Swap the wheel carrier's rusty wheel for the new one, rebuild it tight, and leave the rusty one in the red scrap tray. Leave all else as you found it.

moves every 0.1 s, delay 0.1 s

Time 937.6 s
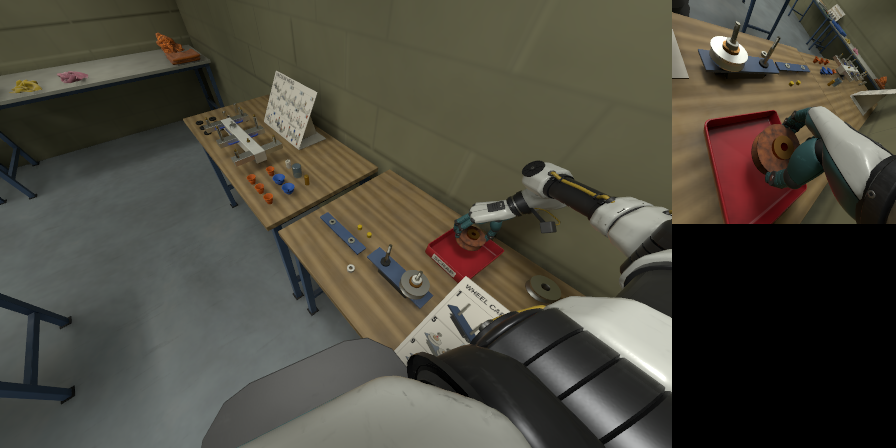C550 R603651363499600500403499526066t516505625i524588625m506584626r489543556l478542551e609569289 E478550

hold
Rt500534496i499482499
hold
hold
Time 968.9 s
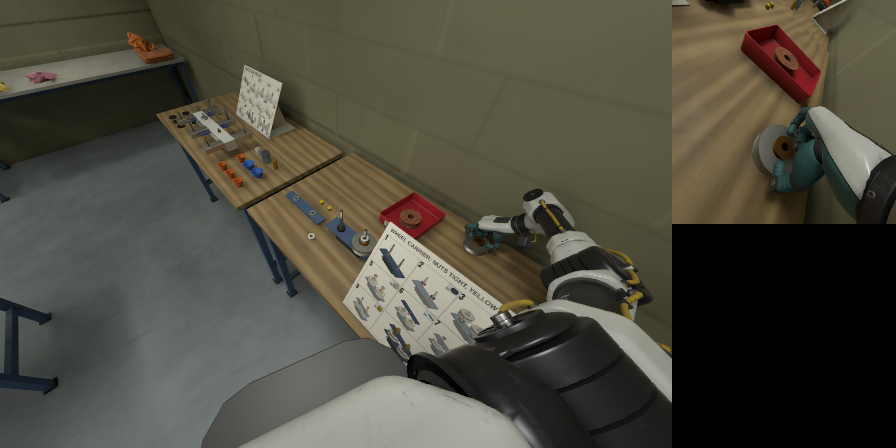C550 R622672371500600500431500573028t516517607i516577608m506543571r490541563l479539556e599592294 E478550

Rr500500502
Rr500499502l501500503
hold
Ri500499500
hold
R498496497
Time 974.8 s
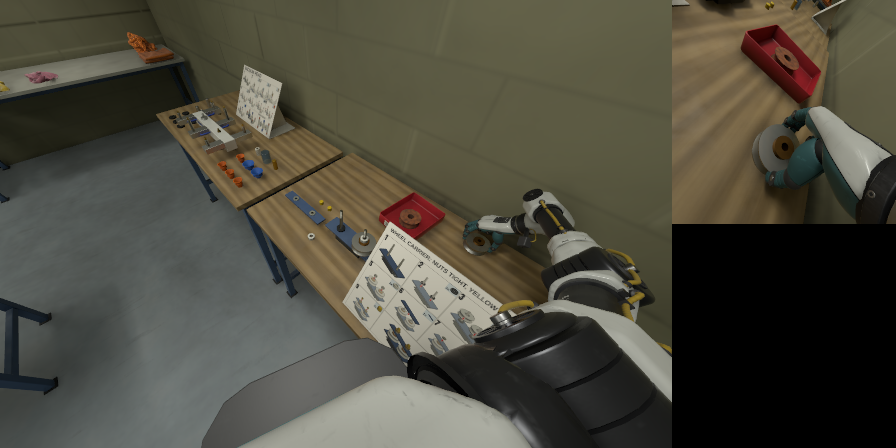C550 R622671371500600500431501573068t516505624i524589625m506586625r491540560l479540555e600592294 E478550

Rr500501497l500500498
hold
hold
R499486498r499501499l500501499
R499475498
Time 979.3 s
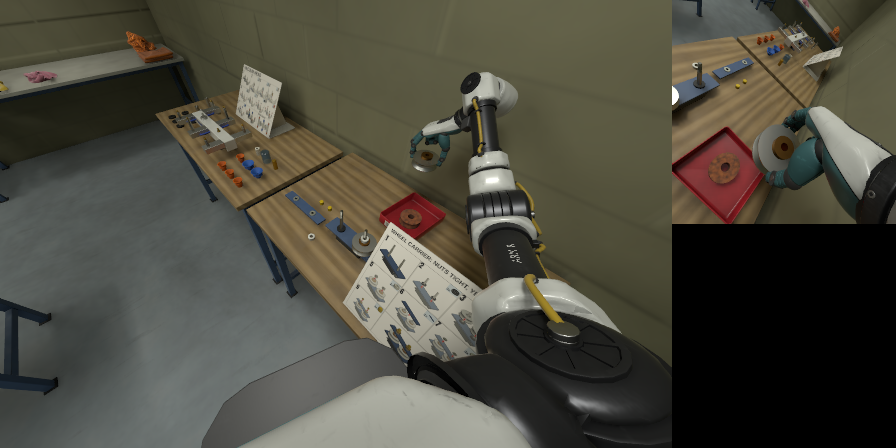C550 R568612410500600500421500561067t515505624i524589625m507586625r490543556l478542551e570585323 E478550

B511520484
B514526479
B517532474
B521538469
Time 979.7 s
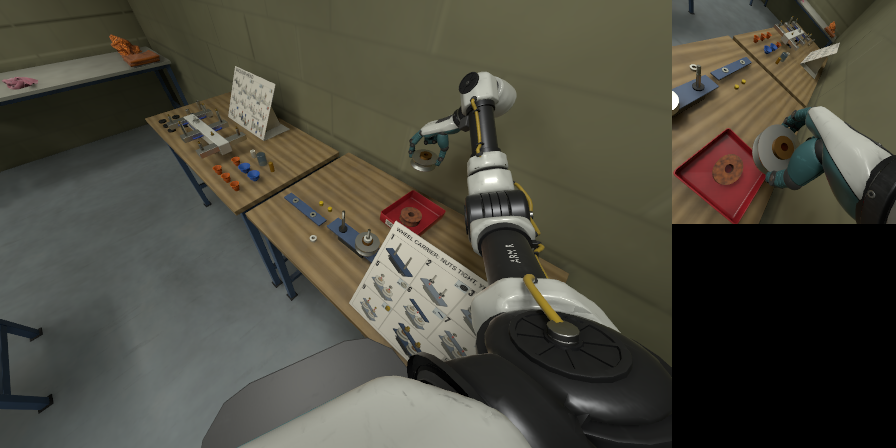C550 R567611410500600500421500561067t515505624i524589625m507586625r490543556l478542551e570585324 E478550

B524543465
B527547461
B529551458
B532555454
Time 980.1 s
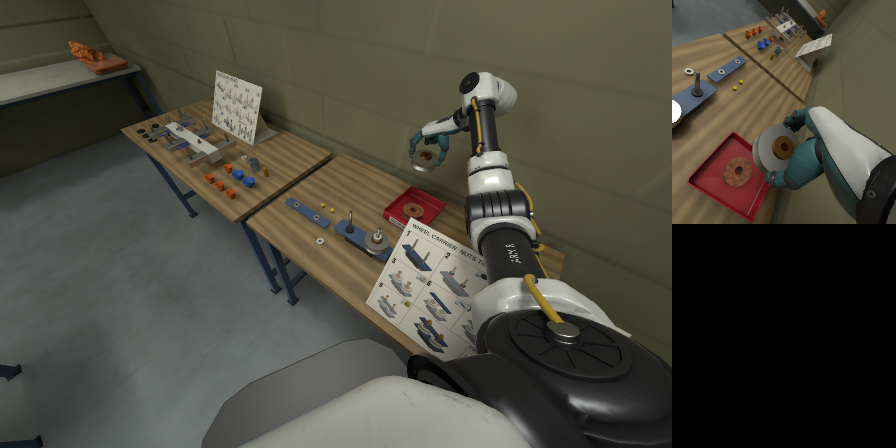C550 R567611410500600500421500561067t515505624i524589625m507586625r490543556l478542551e572585325 E478550

B533557452
B534559451
B535560450
Rt504537495i498480499m499482496 B535560450
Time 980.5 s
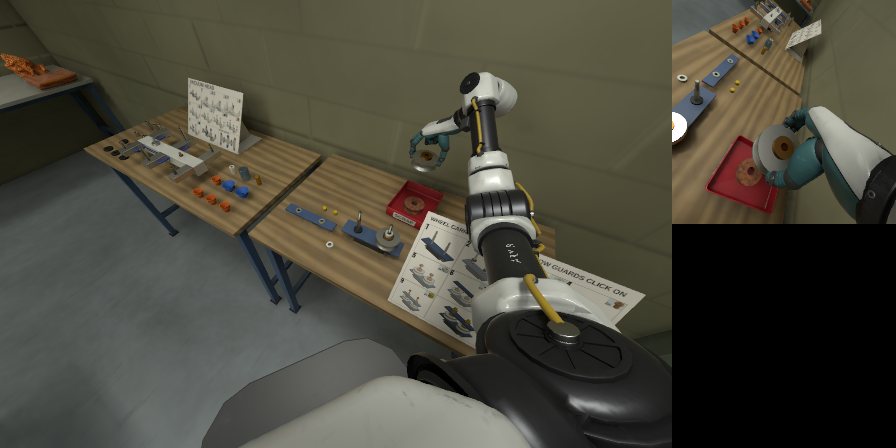C550 R568612410500600500421500561067t515505624i524589625m507586625r490543556l478542551e570585324 E478550

B535561450
B535560450
B534558451
B532555454
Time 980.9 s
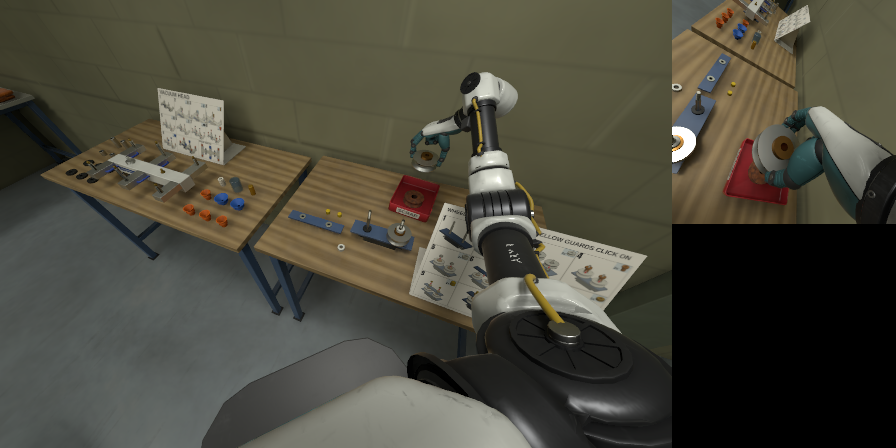C550 R568611410500600500421500561068t517505624i524589625m506586625r490543556l478542551e573585325 E478550

Rt501537494 B530552457
B528550459
B525545463
B522539467
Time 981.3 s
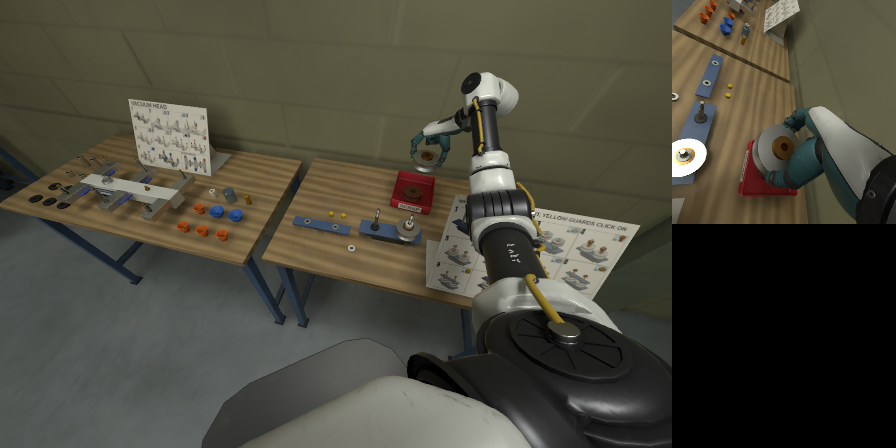C550 R569612410500600500421500561067t516505624i524589625m506586625r490543556l478542551e573585324 E478550

B519534472
B516529476
B512523481
B508516487
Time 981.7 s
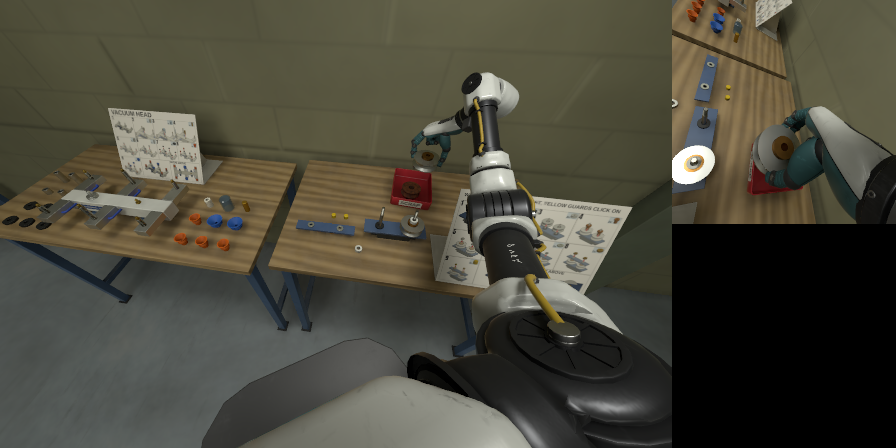C550 R569612410500600500421500561067t516505624i524589625m506586625r490543556l478542551e572585323 E478550

B505509493
hold
hold
hold
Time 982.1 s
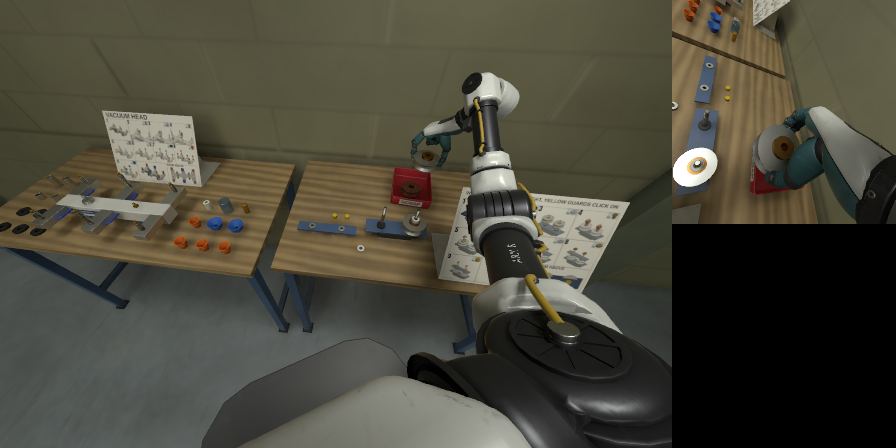C550 R569612410500600500421500561067t516505624i524589625m506586625r490543556l478542551e572585323 E478550

hold
Rt501537494
hold
hold
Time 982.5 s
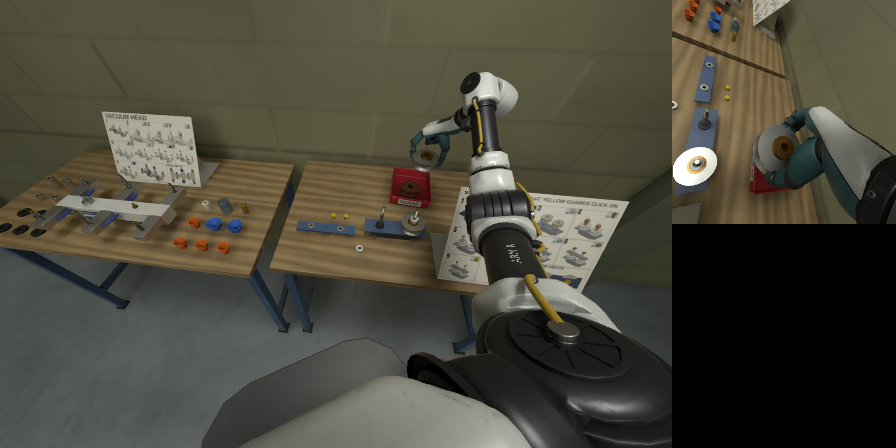C550 R568612410500600500421500561067t515505624i524589625m506586625r490543556l478542551e571585323 E478550

hold
hold
hold
R491497495500504500500
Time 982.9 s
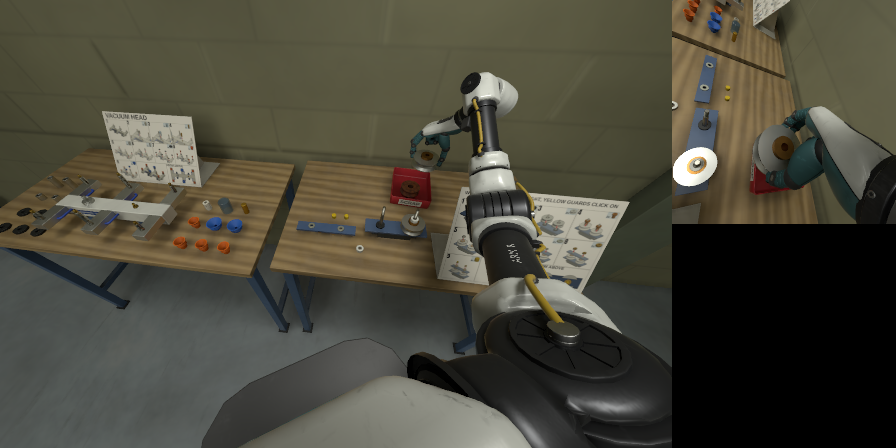C550 R568612410500600500421500561067t515505624i524589625m506586625r490543556l478542551e571585323 E478550

R483500492500509500500
R478503490500511500500
R477503489501513500500
R476504489500514500500
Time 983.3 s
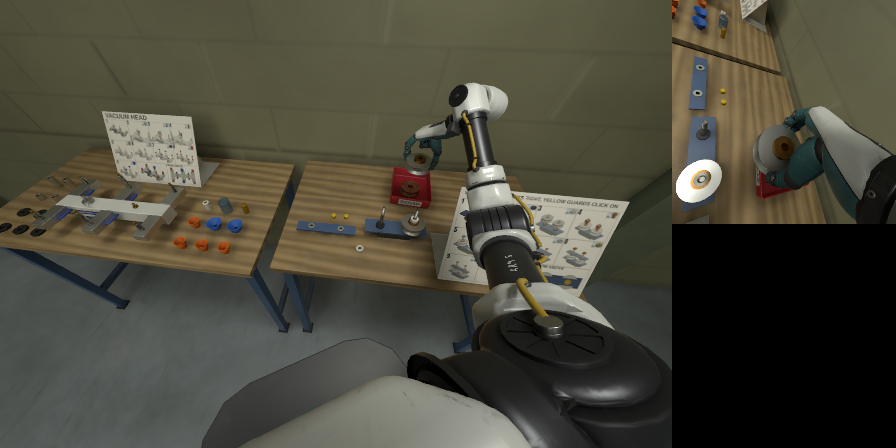C550 R562614408501600500429501570067t515505624i524589625m506586625r490543556l478542551e573592319 E478550

R475504488500514500500
R475505488500514501500
R475506488500515500500
R477506487500516500500
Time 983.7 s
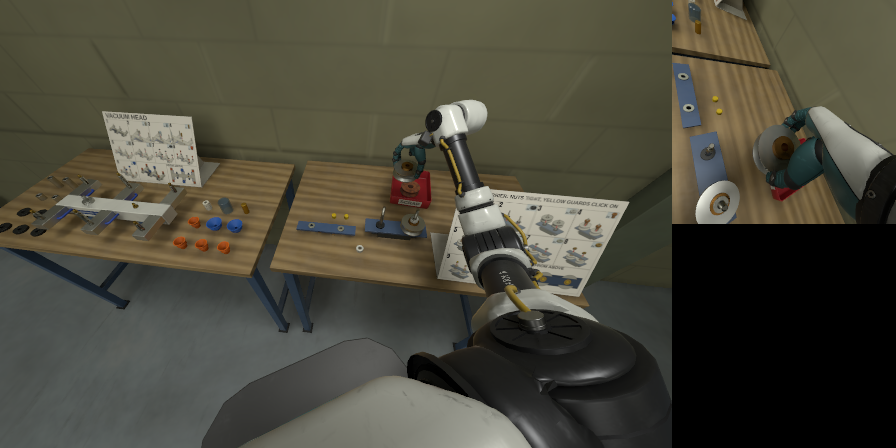C550 R553617404500600500443500582067t515505624i524589625m506586625r490543556l478542551e573601313 E478550

R479506486500516500500
R482508485500516500500
R483509484500516500500
R486509484500516500500
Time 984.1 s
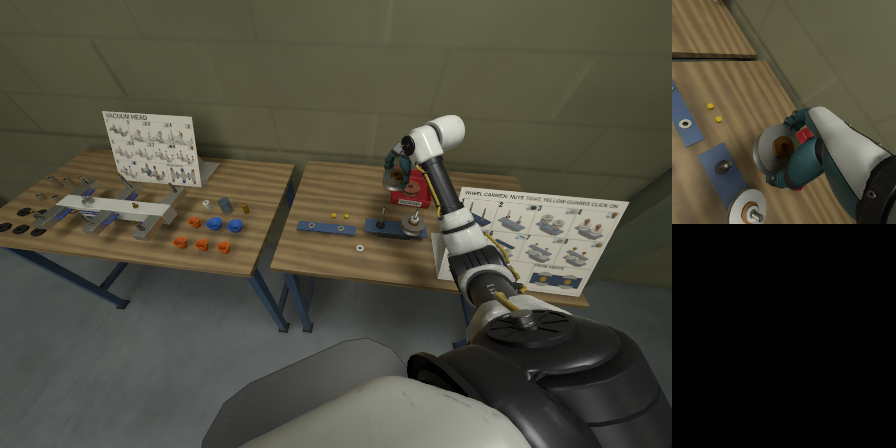C550 R544623398500600500466500594067t515505624i524589625m506586625r490543556l478542551e569610308 E478550

R488509484500516500500
R490509484500515500500
R490509484500514500500
R491508484500514499500
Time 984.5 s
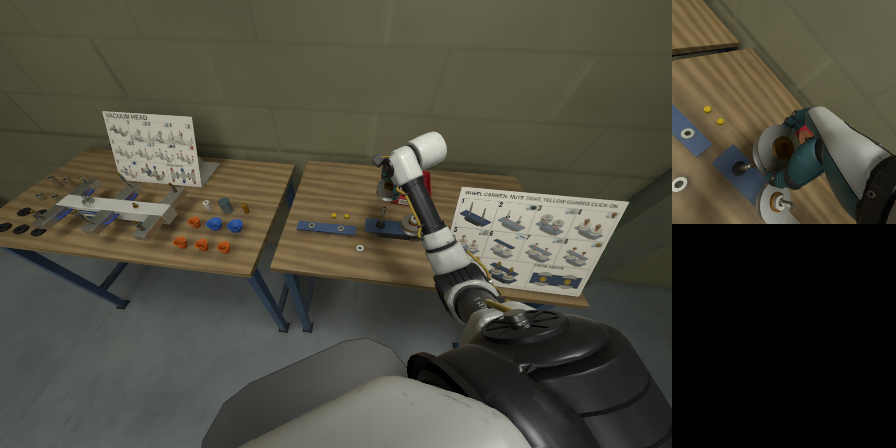C550 R539629392499600500488500599067t515505624i524589625m506586625r490543556l478542551e563618302 E478550

R491507485500513499500
R492507486500511500500
R494506488500510500500
R497502492
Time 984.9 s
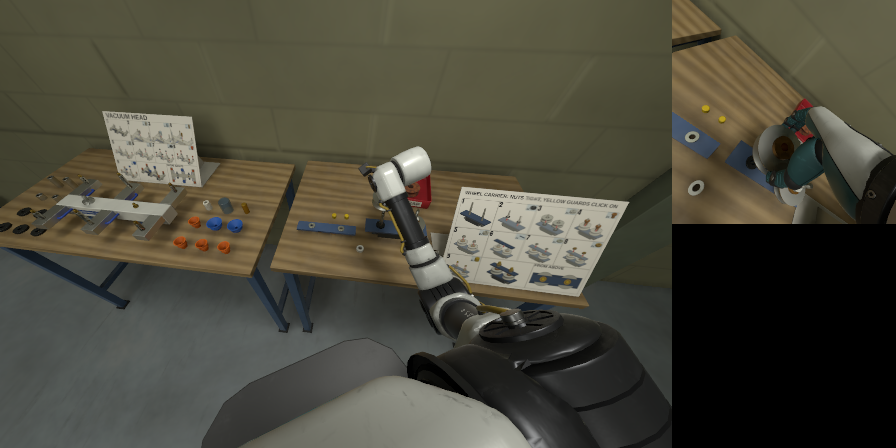C550 R537633388500600500504500600067t515505624i524589625m506586625r490543556l478542551e555625297 E478550

R499497496500502500500
hold
hold
hold
hold
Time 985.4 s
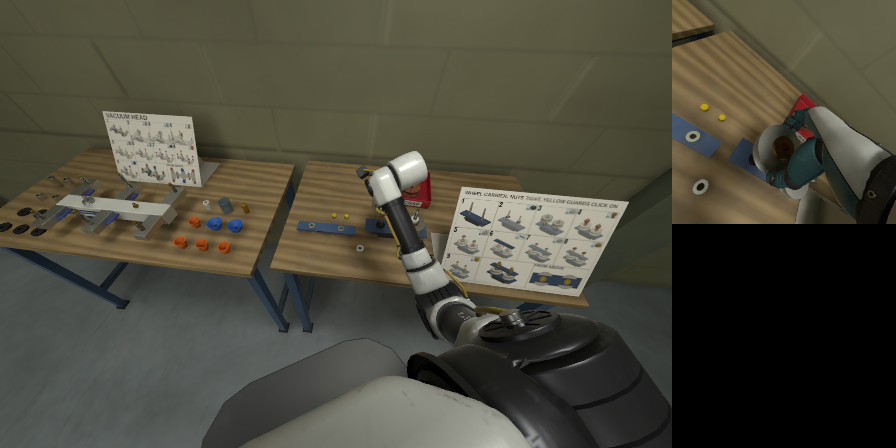C550 R536635386500600500510500600067t515505624i524589625m506586625r490543556l478542551e553626295 E478550

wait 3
R499495499
hold
R499495499
hold
hold
R501496499
R503497499
R504498499
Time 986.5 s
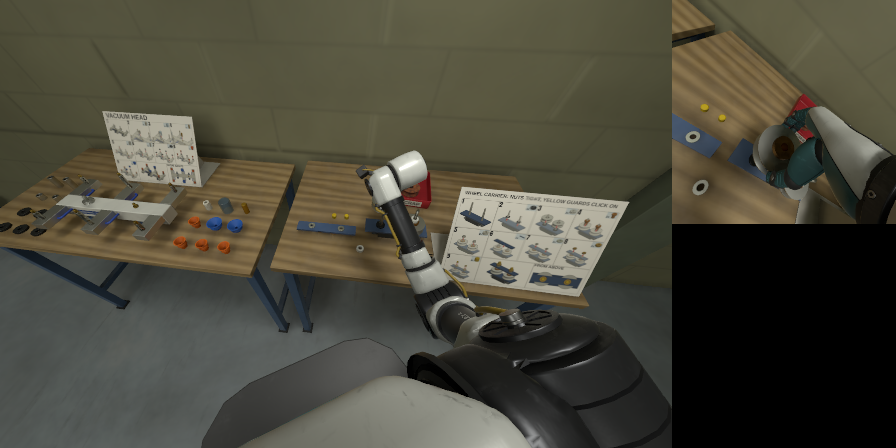C550 R536635386500600500509500600067t515505624i524589625m506586625r490543556l478542551e553626295 E478550

R504497498
R502497498
hold
hold
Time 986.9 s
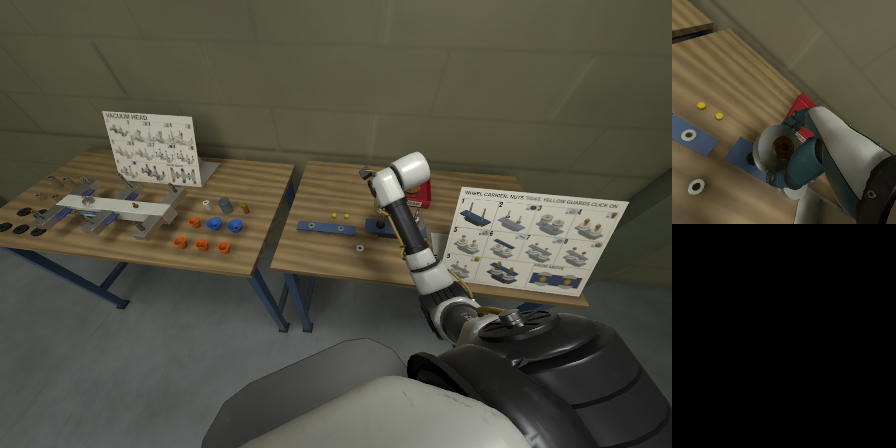C550 R538636386500600500510500600067t515505624i524589625m506586625r490543556l478542551e555626294 E478550

hold
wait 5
R499496498
R498497498
R498498498
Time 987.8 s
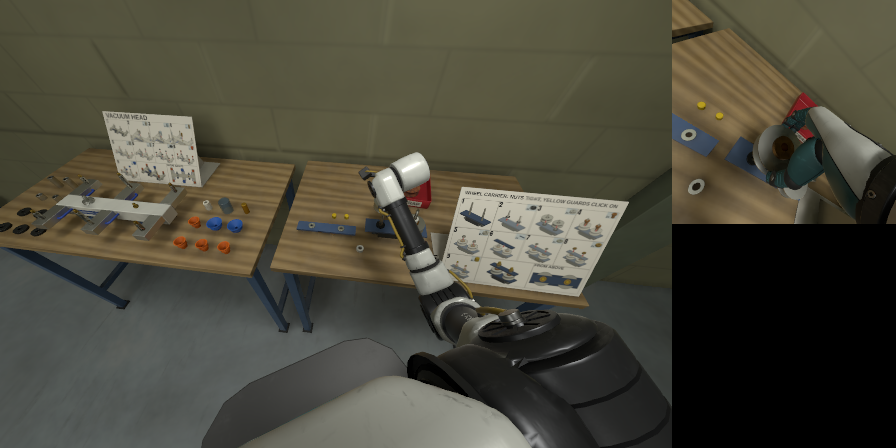C550 R538636386500600500509500600067t515505624i524589625m506586625r490543556l478542551e555626294 E478550

R499498498
R500498498
R500498498
R500498498
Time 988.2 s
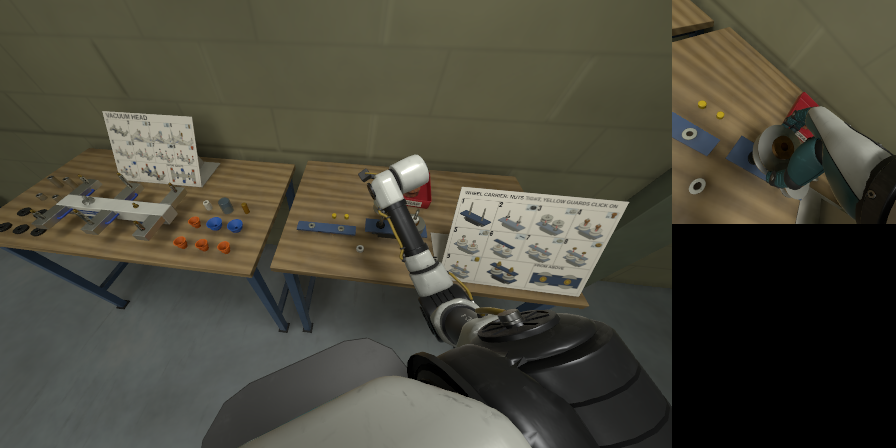C550 R538637386500600500509501600067t515505624i524589625m506586625r490543556l478542551e555627294 E478550

R499499499
R499499499
R499499498
R499498498
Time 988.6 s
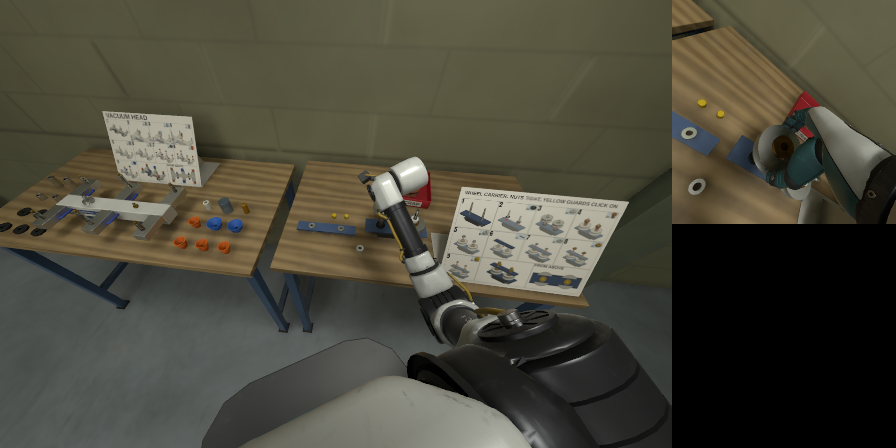C550 R538639386500600500509500600067t515505624i524589625m506586625r490543556l478542551e555627293 E478550

R499499498
R499499498
R499499498
R499498499
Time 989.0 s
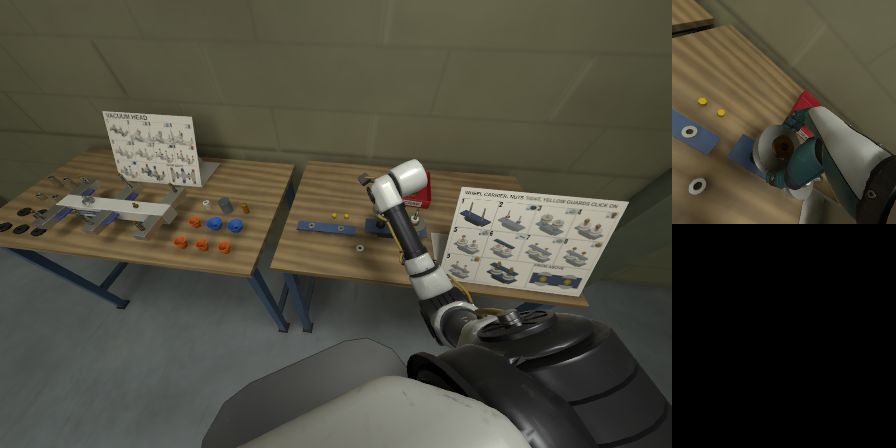C550 R538640386500600499509501600067t515505624i524589625m506586625r490543556l478542551e555627292 E478550

R499498499
R499498499
hold
hold
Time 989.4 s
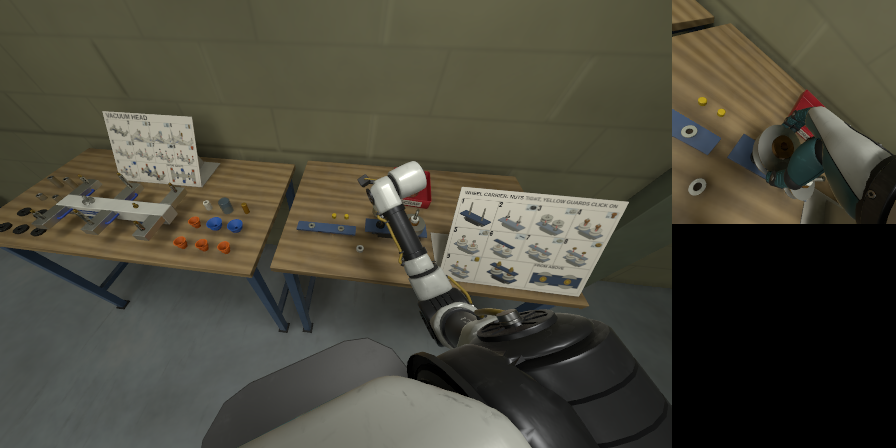C550 R538642386500600500509501600067t515505624i524589625m506586625r490543556l478542551e555628292 E478550

Rt503536494i498480499m500482496
hold
hold
R499496498
R499498499
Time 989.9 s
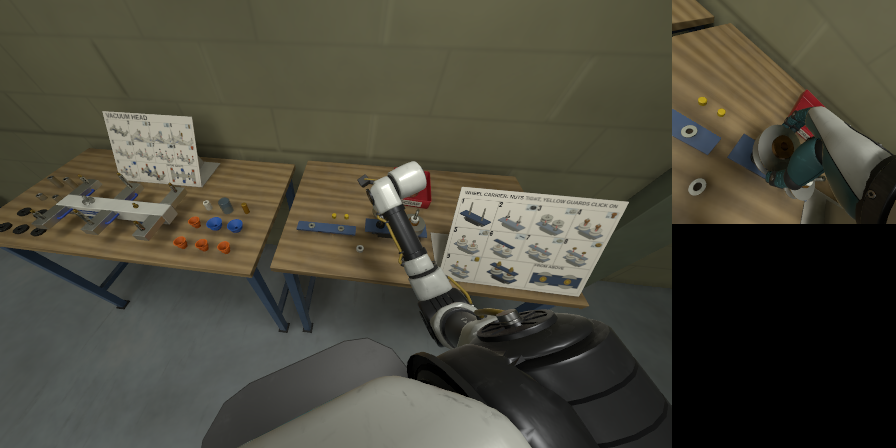C550 R538642386500600500509500600067t515505624i523589625m506586625r490543556l478542551e555628292 E478550

R499500499
R499501499
R499501499
R499501499
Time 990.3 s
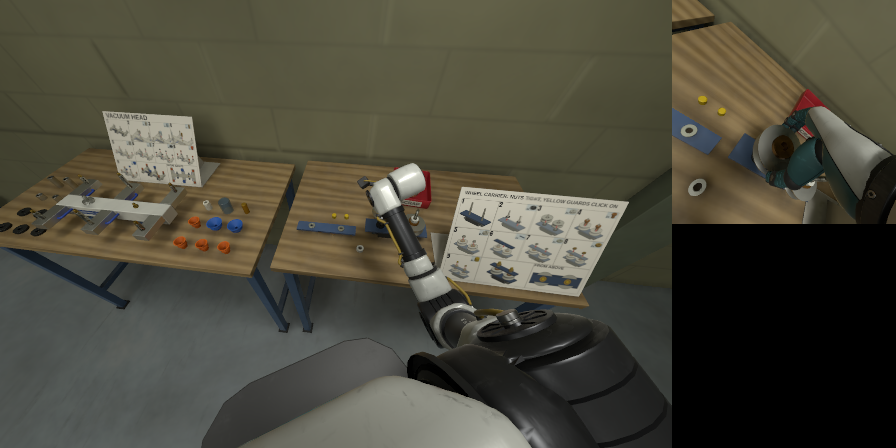C550 R538643386500600500509501600067t515505624i523589625m506586625r490543556l478542551e554628291 E478550

R499501498
R499501498
R499501499
R499501499
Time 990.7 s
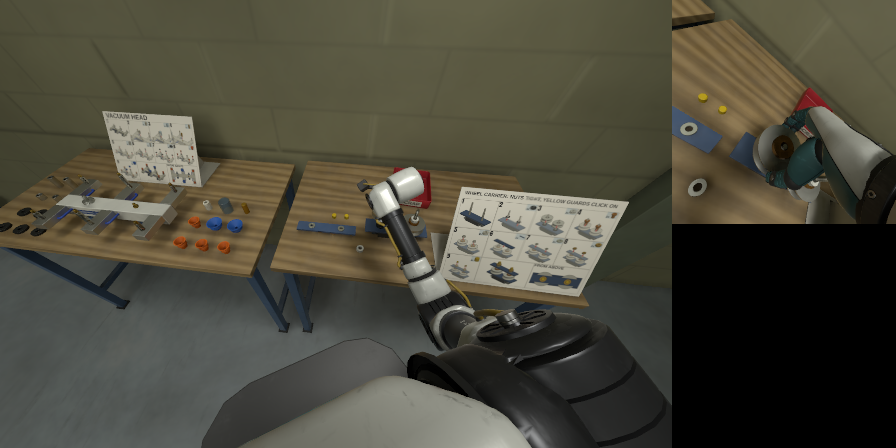C550 R538646386500600500510501600067t515505624i523589625m506586625r490543556l478542551e554629290 E478550

R499501498
R500501498
R500501499
R499501499
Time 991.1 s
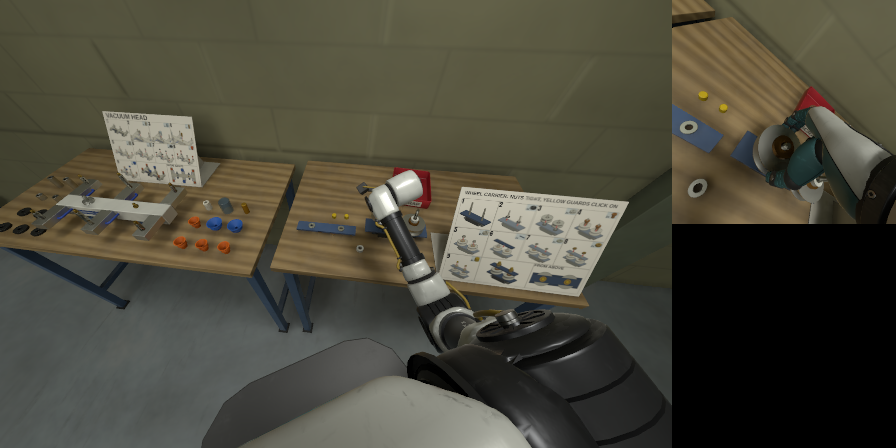C550 R537648386500600500509501600067t515505624i523589625m506586625r490543556l478542551e554629289 E478550

R499501499
R499501498
R499501498
R499501499
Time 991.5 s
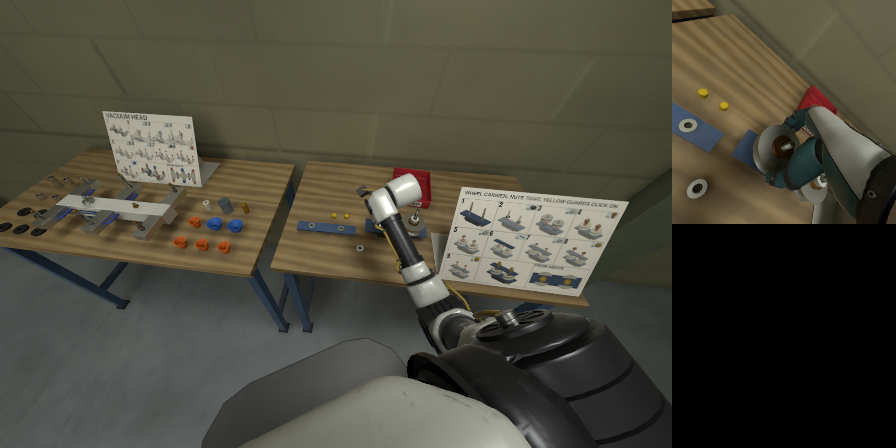C550 R537651386500600499509501600067t515505624i523589625m506586625r490543556l478542551e554630288 E478550

R500501499
R500501499
R499501498
R499501498
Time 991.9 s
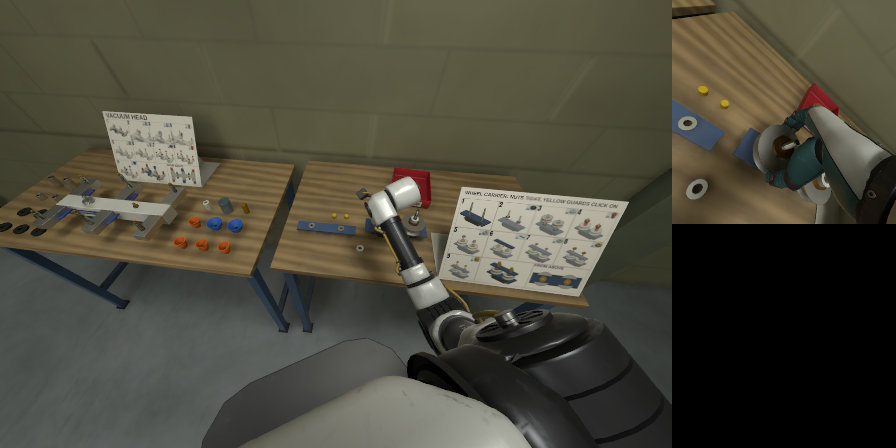C550 R538654386500600499509501600067t515505624i523589625m506586625r490543556l478542551e554630288 E478550

R499501498
R499502499
R499501499t501536495i499480499
R499499499
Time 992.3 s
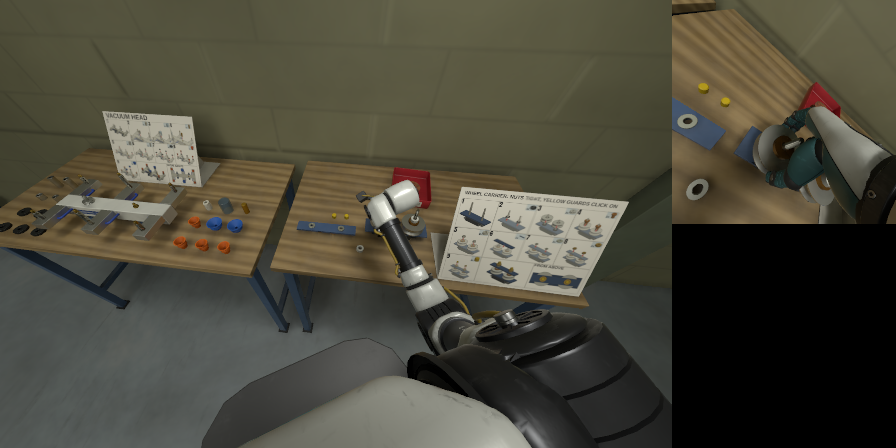C550 R537656386500600500510500600067t515505624i523589625m506586625r490543556l478542551e553630287 E478550

R499498499
R499498499
R499498498
R499497499
